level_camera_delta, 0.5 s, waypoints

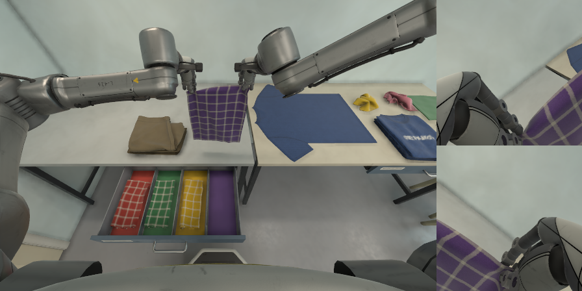R 97 342 538, -6 98 17, -11 -17 98, 0, tips 19 53 131, 27 66 137, 6 56 137, -11 51 132. L -98 340 538, 5 98 17, -9 18 -98, 0, tips 17 -40 135, 25 -55 136, 6 -53 136, -11 -52 131. Base. Head 0 52. Camera 1552, 0 79 62, 100 0 0

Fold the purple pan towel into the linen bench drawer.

R501500501500500500500t500508496i499495499m500491496r500500500 L500500501500500500500t502479492i497513495m500507496r500499500 B500500500
